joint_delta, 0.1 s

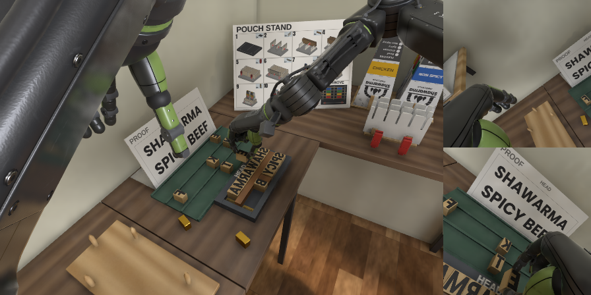R joints 101 50 -118 123 40 -64 92, 480 -184 77, 8 0 -100, 100 -2 8, 13, tips 15 28 124, 16 67 125, 7 45 63, -10 42 56, -22 41 51. L joints 98 32 -56 111 72 -114 67, 448 116 352, 0 0 -100, -100 0 0, 96, tips 15 12 123, 21 -106 124, 4 -106 125, -13 -107 122, -28 -104 102. Torso joints 355. Base. Camera 240 256 514, 44 -63 -64, -85 -52 -7

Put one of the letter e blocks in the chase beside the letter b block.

R474459511566469421578487t502516496i502484495m500500500r500500500l500500500 L498501499502499501501500 T502 B500500500
